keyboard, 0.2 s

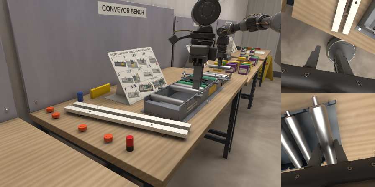R 648 308 1570, 0 100 0, 59 0 81, 29. L 179 168 586, 0 100 0, 41 0 91, 39. Base. Camera 1214, 0 33 95, 100 -1 0

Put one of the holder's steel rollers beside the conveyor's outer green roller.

R> a27 r11 s38 x29
